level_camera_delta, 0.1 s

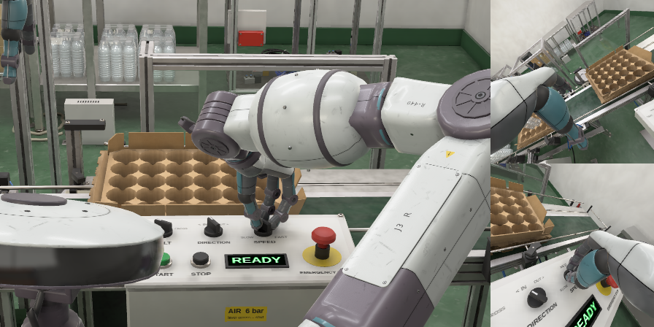R 55 744 1270, -1 100 2, 78 0 63, 4, tips 22 46 153, 30 69 155, 6 71 154. L -363 464 1289, 0 100 0, 7 0 -100, 119, tips 21 14 152, 30 -130 154, 6 -130 154. Camera 944, 1 45 89, 100 -3 0

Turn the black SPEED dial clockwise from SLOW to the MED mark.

R500500498499541499496t502519493i499485494m500491497 L500499499500500500500
